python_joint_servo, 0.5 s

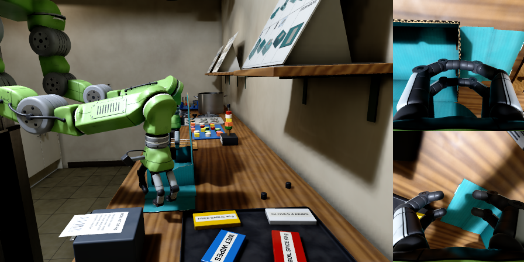R joints 10 7 48 44 51 -133 -83, 539 -264 41, -8 6 -100, -54 84 9, 47, tips 18 -32 131, 18 31 130, -18 31 130, -18 -31 131. L joints -9 6 54 41 47 -130 -32, 553 123 61, -3 0 -100, -4 100 0, 0, tips 18 7 128, 18 -3 128, -18 -6 127, -18 5 127. Torso joints 739. Base. Camera 650 -910 361, 0 98 -21, 100 -1 -3
right.servo_j([0.167, 0.126, 0.846, 0.774, 0.899, -2.316, -1.451])
right.gripper.move(0.047)
right.move_thumb(0.018, -0.032, 0.131)
right.move_index(0.018, 0.031, 0.130)
right.move_middle(-0.018, 0.031, 0.130)
right.move_ring(-0.018, -0.031, 0.131)
left.servo_j([-0.151, 0.111, 0.940, 0.723, 0.826, -2.269, -0.556])
left.gripper.move(0.000)
left.move_thumb(0.018, 0.007, 0.128)
left.move_index(0.018, -0.003, 0.128)
left.move_middle(-0.018, -0.006, 0.127)
left.move_ring(-0.018, 0.005, 0.127)
torso.move(0.739)
base.move(0.000, 0.000, 0.000)

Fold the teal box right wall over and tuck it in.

right.servo_j([0.161, 0.179, 0.724, 0.765, 0.815, -2.189, -1.531])
right.gripper.move(0.048)
left.servo_j([-0.149, 0.135, 0.892, 0.700, 0.814, -2.240, -0.576])
left.move_thumb(0.018, -0.004, 0.121)
left.move_index(0.018, 0.016, 0.115)
left.move_middle(-0.018, 0.015, 0.115)
left.move_ring(-0.018, -0.016, 0.116)
torso.move(0.738)
